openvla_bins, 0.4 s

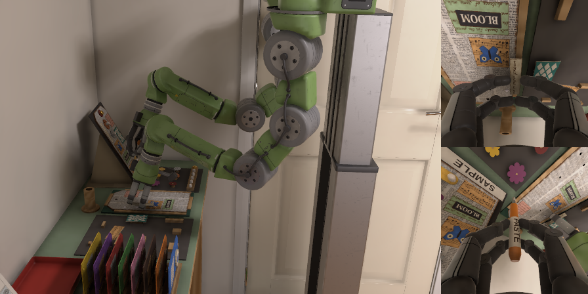R -273 23 1559, -34 94 6, 68 29 -68, 10, tips 18 -13 145, 18 13 146, -18 6 143, -18 -5 143. L -255 171 1455, -33 88 34, -2 36 -93, 12, tips 18 15 130, 18 -13 131, -18 -8 128, -18 8 128. Base. Camera 727, 2 -93 -37

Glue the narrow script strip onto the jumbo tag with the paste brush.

128 128 128 128 128 128 0 128 128 128 128 128 128 128 128 128 128 128 128 105 132 142 128 131 130 0 128 128 129 128 129 127 128 128 128 128 128 128 128 128 128
